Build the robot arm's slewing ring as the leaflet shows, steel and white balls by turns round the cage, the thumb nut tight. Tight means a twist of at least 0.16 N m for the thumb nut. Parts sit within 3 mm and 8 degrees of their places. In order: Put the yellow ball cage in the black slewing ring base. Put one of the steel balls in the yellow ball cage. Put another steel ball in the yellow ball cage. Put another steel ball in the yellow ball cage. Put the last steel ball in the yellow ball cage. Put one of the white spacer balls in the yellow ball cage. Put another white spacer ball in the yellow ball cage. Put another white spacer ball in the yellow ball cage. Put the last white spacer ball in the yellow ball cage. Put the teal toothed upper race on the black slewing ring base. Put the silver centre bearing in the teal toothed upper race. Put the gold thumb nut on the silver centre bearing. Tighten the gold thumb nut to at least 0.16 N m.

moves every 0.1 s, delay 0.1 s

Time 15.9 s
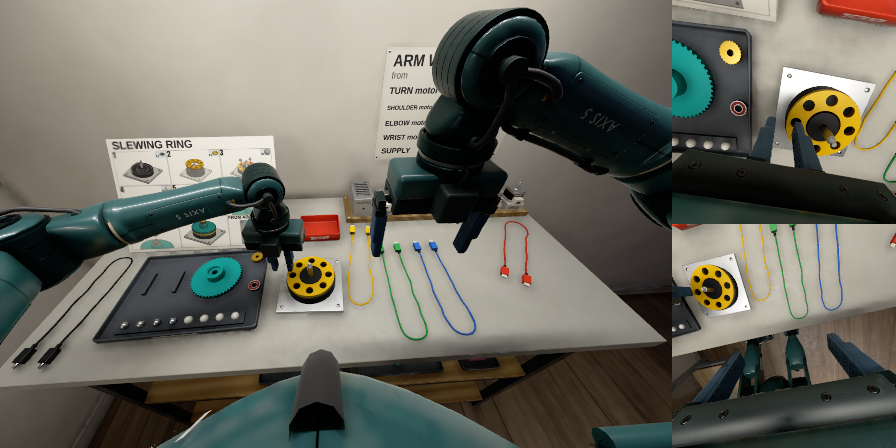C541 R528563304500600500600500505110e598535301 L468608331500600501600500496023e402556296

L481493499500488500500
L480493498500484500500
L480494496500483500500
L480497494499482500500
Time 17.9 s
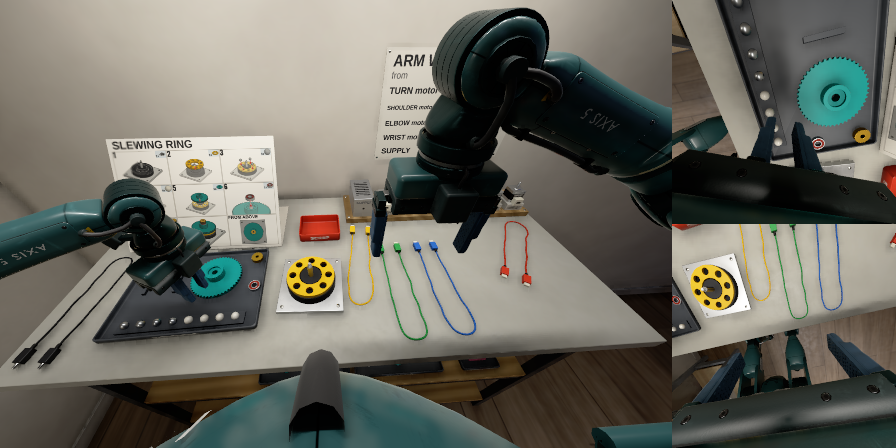C541 R528563304500600500600500505110e598535301 L428606313500600500532500595023e372553265

L481504490500482500500
L482507491500482500500
L483509492500483500500
L486511493500485500500
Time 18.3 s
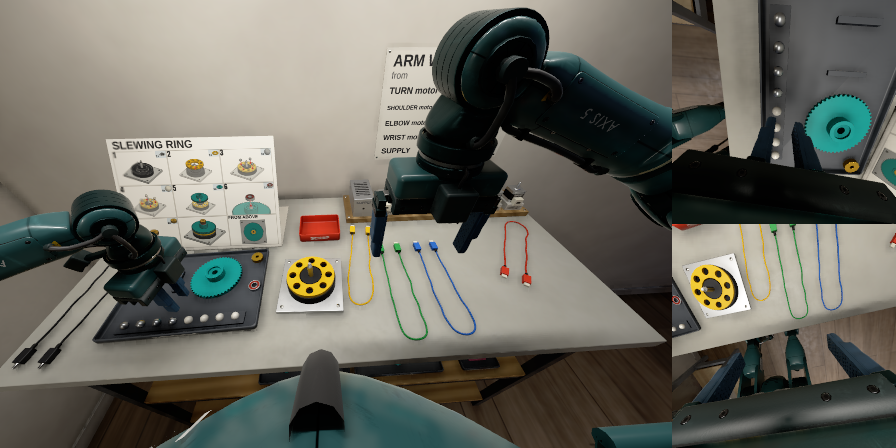C541 R528563304500600500600500505110e598535301 L419609309500600500503500600023e368551254

L487511494500488500500
L490512495500493500500
L493511496
L494510497
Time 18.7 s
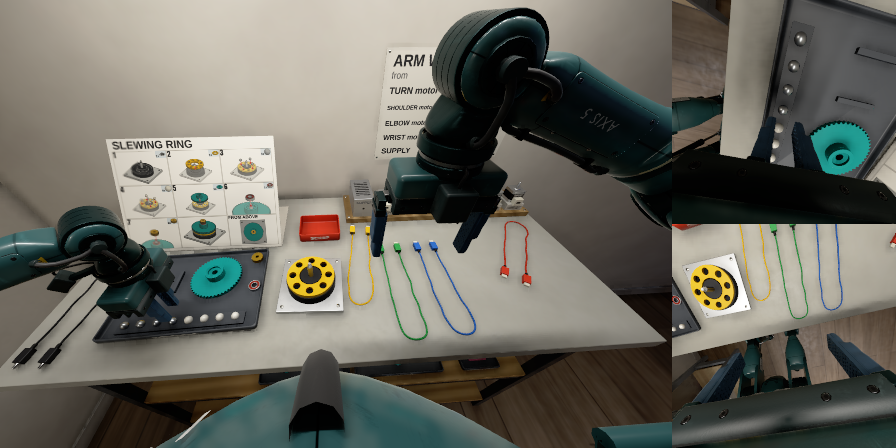C541 R528563304500600500600500505110e598535301 L415613307500600500491500600023e367551250

L496509498
L498508499
L499506500
L500504500
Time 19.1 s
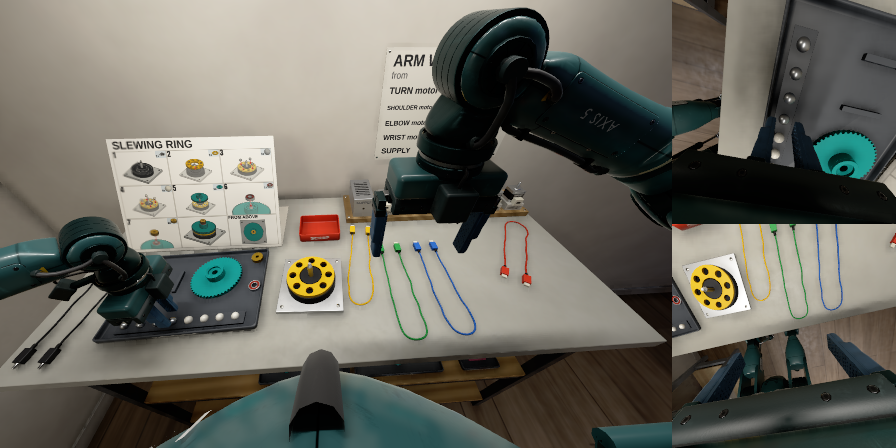C541 R528563304500600500600500505110e598535301 L413617306500600500491500600023e366551248

L500502500
L500501500
hold
hold
L500504500e500507500
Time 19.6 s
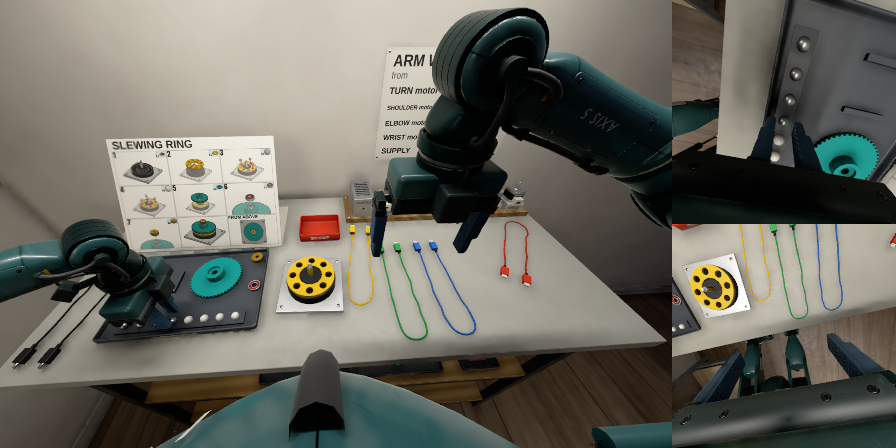C541 R528563304500600500600500505110e598535301 L413617306500600500491500600023e366551248

L500508499
L499509499
L499508500
L500506500
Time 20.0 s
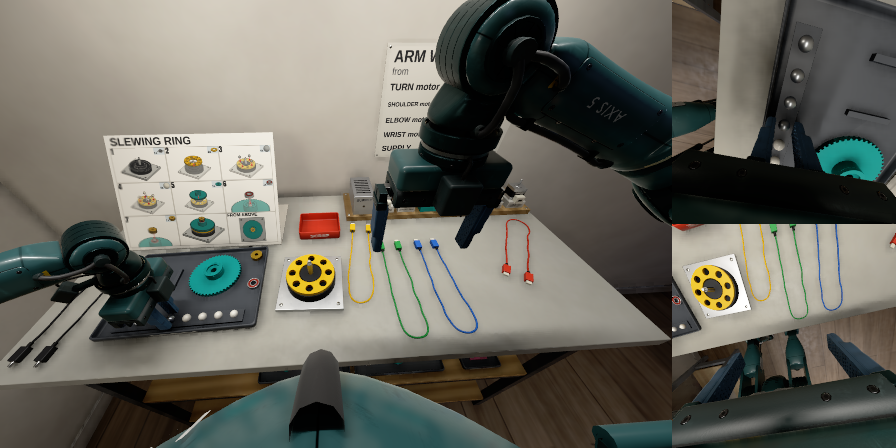C542 R529558304500600500600500506110e599531302 L414615305500600500490500599023e368548246

hold
hold
hold
L500500500500500500485
hold
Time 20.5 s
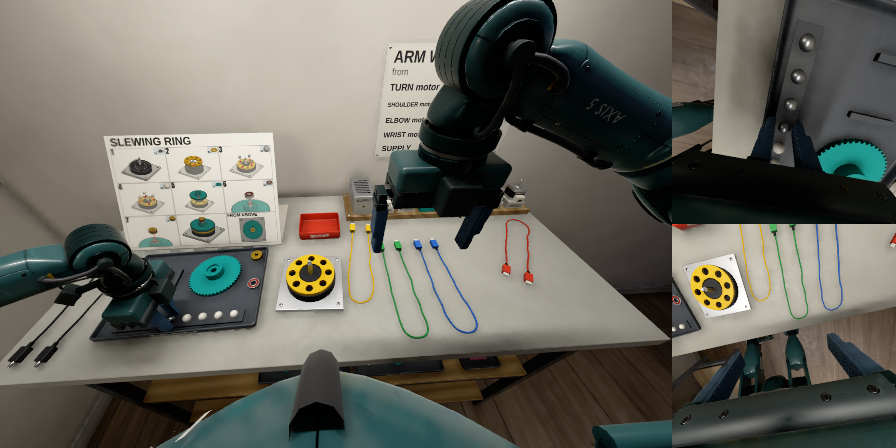C542 R529558304500600500600500506110e599531302 L414617305500600500490500599023e368549247

hold
hold
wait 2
L500496500
L502491501
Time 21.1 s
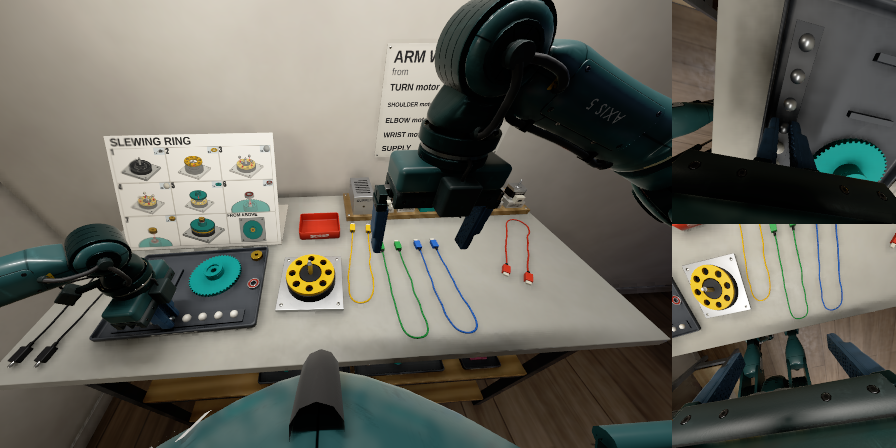C542 R529558304500600500600500506110e599531302 L414616305500600500490500599015e368549247

L509483505
L517478509
L528477514
L537478518
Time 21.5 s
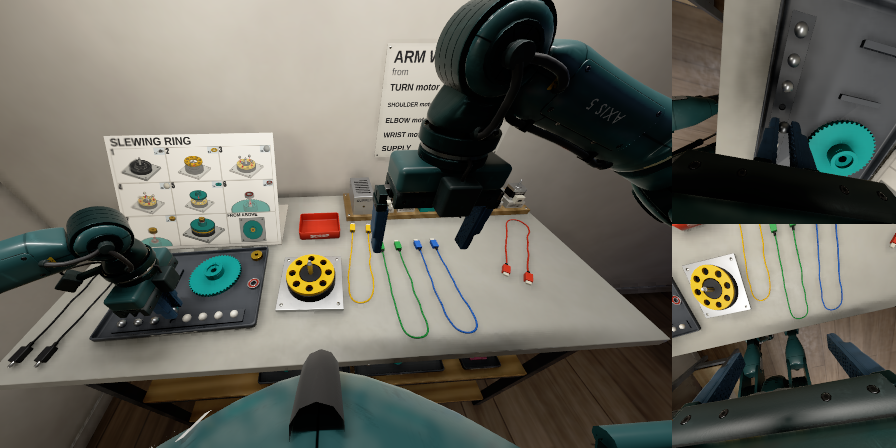C542 R529558304500600500600500506110e599531302 L419609307500600500490500599015e369549250

L543482522
L547486524
L550490525e532504550
L550493526
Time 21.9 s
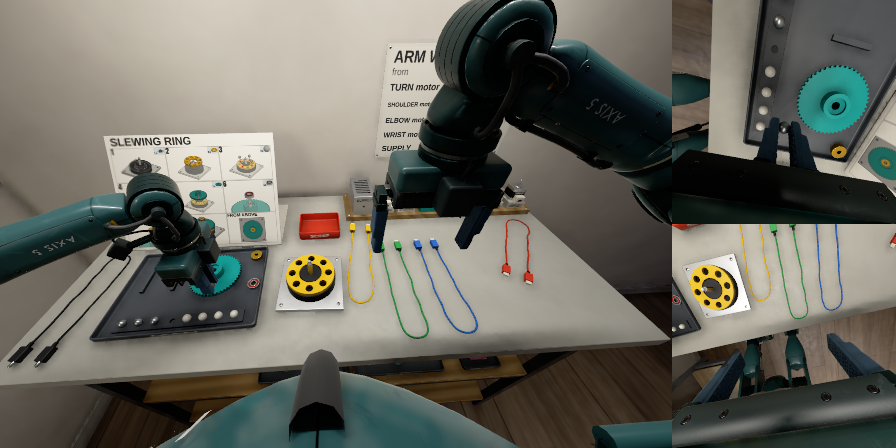C542 R529558304500600500600500506110e599531302 L438602317500600500490500599015e377552269

L550495525
L551496524
L550496524
L548496524
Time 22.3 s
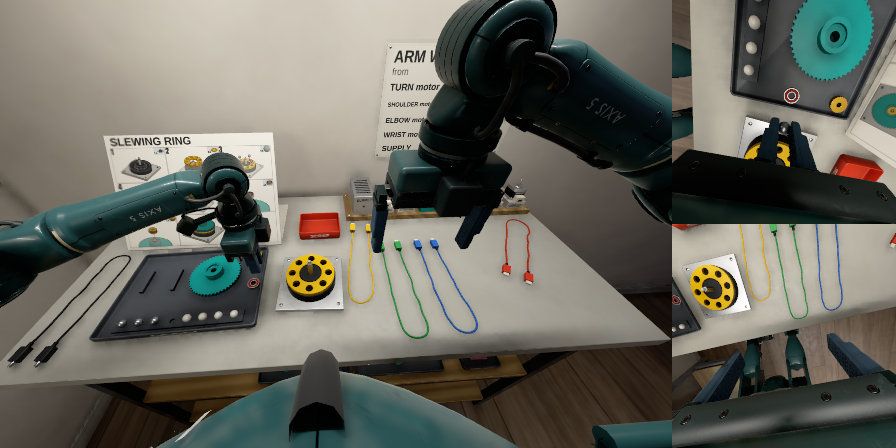C542 R529558304500600500600500506110e599531302 L462599329499600500490500599015e398553292

L546499524
L544503523
L537510519
L527514514
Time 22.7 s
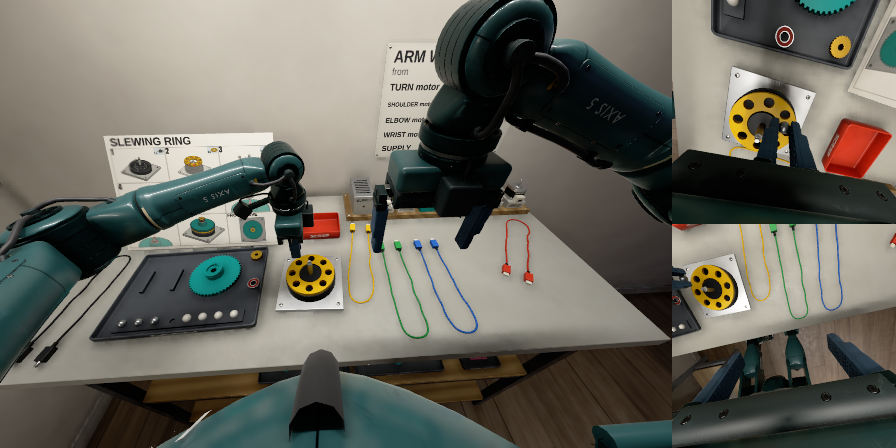C542 R529558304500600500600500506110e598531302 L481600339499600500490500599015e416553301

L514515508
L505512503
L501507500
hold
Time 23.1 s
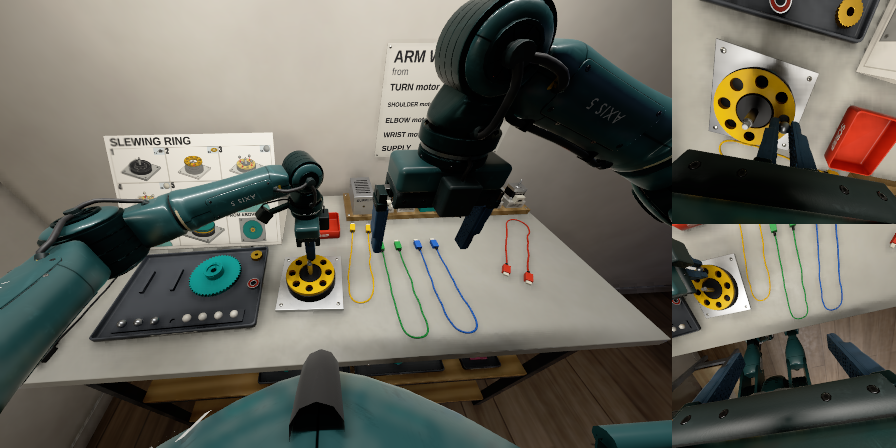C542 R529558304500600500600500506110e598531302 L485605341500600500490500599015e420555302

L499501500
hold
hold
hold
L500502500
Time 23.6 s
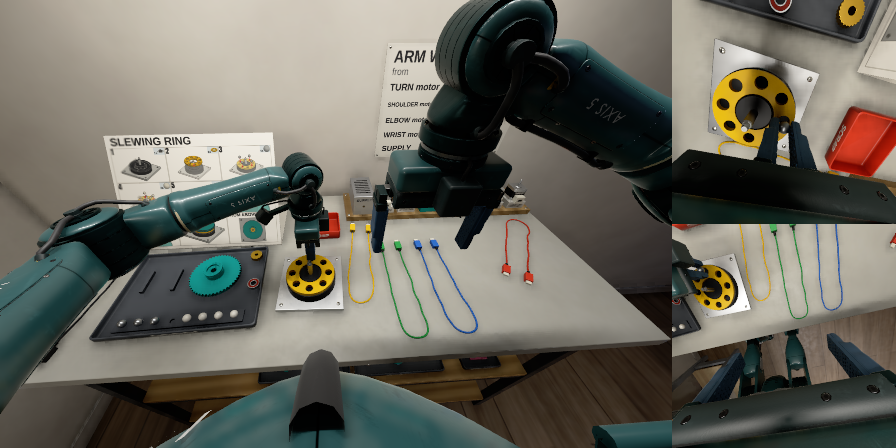C542 R529558304500600500600500506110e599531302 L485606341500600500490500599015e420556302

L500505500
L500506500
L500506500
hold
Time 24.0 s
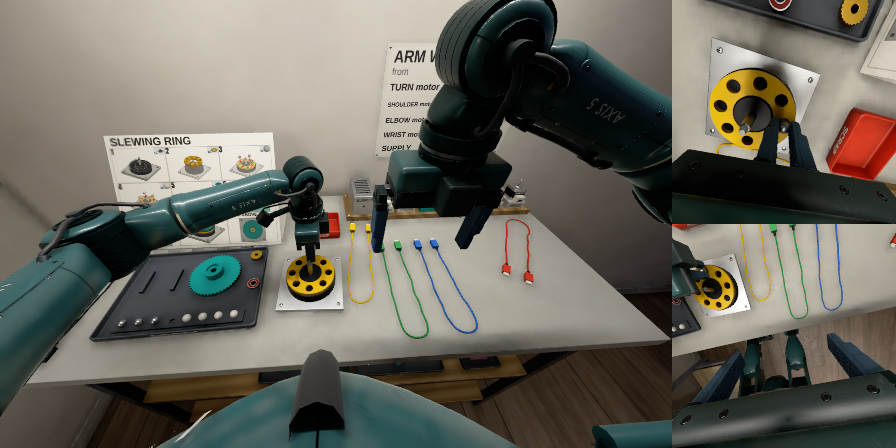C542 R529558304500600500600500506110e599531302 L485608341500600500490500599015e420557302

hold
hold
L500500500500500500514
L500500500500500500509
